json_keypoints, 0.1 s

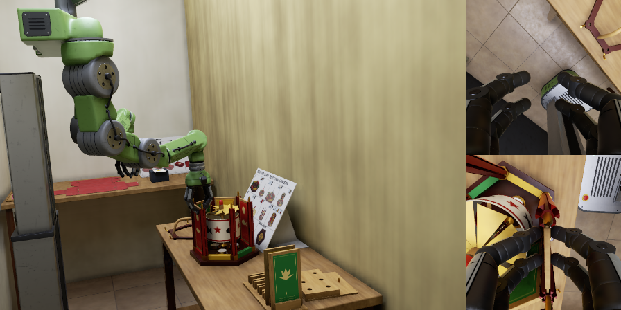R 434 136 202, 0 -1 -100, -100 -7 0, 8, tips 18 -9 147, 18 15 148, -18 15 147, -18 -9 145. L 223 592 287, -1 0 -100, 71 -71 0, 30, tips 18 23 147, 18 -23 147, -18 -23 147, -18 23 147. Base. Camera 54 -1531 642, 30 94 -14, 95 -31 -6
{"right": {"points": [433.7, 136.7, 322.1, 448.3, 136.7, 202.1, 420.0, 134.6, 202.0], "thumb": [18.1, -9.2, 146.5], "index": [18.4, 15.1, 147.7], "middle": [-18.4, 15.1, 146.9], "ring": [-18.4, -8.8, 145.5]}, "left": {"points": [223.6, 592.6, 406.9, 240.5, 574.3, 286.9, 205.3, 609.7, 286.9], "thumb": [18.4, 23.1, 146.9], "index": [18.4, -22.8, 146.6], "middle": [-18.4, -22.8, 146.6], "ring": [-18.4, 22.8, 146.6]}, "base": [0.0, 0.0, 0.000]}

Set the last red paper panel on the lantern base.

{"right": {"points": [431.8, 134.7, 350.2, 453.2, 136.2, 230.3, 411.1, 130.9, 230.2], "thumb": [18.1, -19.2, 146.5], "index": [18.4, 22.1, 146.7], "middle": [-18.4, 23.1, 145.9], "ring": [-18.4, -17.8, 146.5]}, "left": {"points": [223.2, 592.3, 407.1, 240.3, 574.1, 287.1, 205.0, 609.6, 287.1], "thumb": [18.4, 23.0, 147.1], "index": [18.4, -23.2, 146.3], "middle": [-18.4, -23.2, 146.3], "ring": [-18.4, 23.2, 146.3]}, "base": [0.1, 0.0, 0.000]}
